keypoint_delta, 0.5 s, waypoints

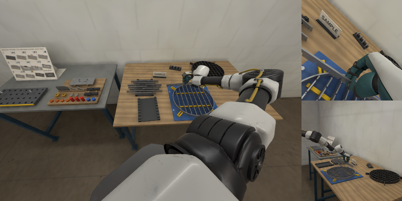R 288 583 644, -1 100 6, -13 -6 99, 0, tips 15 40 124, 23 55 125, 7 54 125, -10 42 56, -22 42 50. Base. Head -38 52. Camera 699, 0 79 61, 100 0 0

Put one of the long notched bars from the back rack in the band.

R500500501501499499501500499t500512496i499494498m499494497r500500500l501500500 B489513446
